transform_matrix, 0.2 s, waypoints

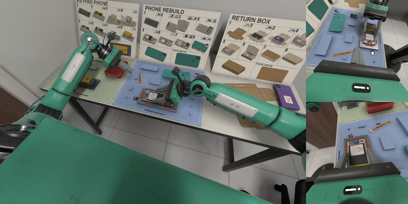R 500 141 39, -5 82 -58, 100 7 0, 62. L 558 308 98, 6 -82 -57, -100 -8 0, 0. Base. Camera 123 27 534, 54 20 -81, 34 -94 0
right matrix: -0.041 0.998 -0.054 0.500 0.574 0.068 0.816 0.141 0.818 0.003 -0.575 0.039; gripper: 0.062
left matrix: 0.040 -0.997 0.064 0.558 -0.570 -0.075 -0.818 0.308 0.820 -0.004 -0.572 0.098; gripper: 0.000
base: 0.000 0.000 0.000

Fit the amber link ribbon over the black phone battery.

right matrix: -0.035 0.998 -0.059 0.500 0.576 0.068 0.814 0.142 0.817 -0.005 -0.577 0.041
left matrix: 0.040 -0.997 0.064 0.557 -0.571 -0.075 -0.818 0.308 0.820 -0.004 -0.572 0.099
